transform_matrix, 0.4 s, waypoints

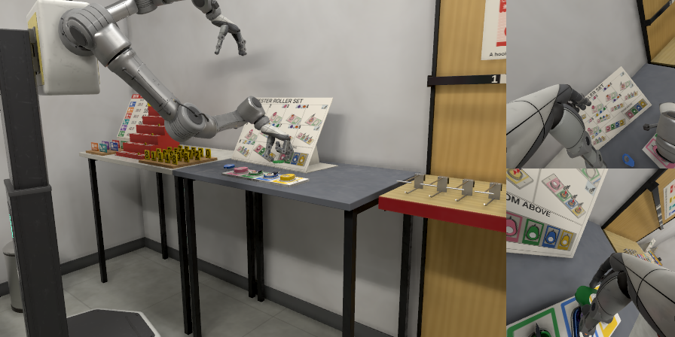R 731 -282 917, -8 -11 -99, 79 -62 0, 22, tips 15 21 123, 18 70 124, 7 48 68, -12 46 60. L 675 -40 1347, 0 0 -100, -100 0 0, 104, tips 9 10 133, 25 -112 135, 7 -113 135, -11 -113 131. Base. Camera -223 -1519 1196, 55 81 -19, 83 -56 -3
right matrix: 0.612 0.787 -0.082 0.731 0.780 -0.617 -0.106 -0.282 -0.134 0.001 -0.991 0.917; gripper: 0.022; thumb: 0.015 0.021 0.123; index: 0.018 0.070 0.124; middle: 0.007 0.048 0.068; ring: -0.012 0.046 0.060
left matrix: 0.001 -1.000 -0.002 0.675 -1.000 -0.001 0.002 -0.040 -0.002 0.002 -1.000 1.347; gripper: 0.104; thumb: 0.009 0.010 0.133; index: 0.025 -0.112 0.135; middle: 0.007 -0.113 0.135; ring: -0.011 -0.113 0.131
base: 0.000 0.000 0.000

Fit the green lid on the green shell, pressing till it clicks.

right matrix: 0.854 0.507 -0.117 0.701 0.501 -0.862 -0.076 -0.248 -0.139 0.006 -0.990 0.913; gripper: 0.007; thumb: 0.019 0.036 0.119; index: 0.021 0.057 0.118
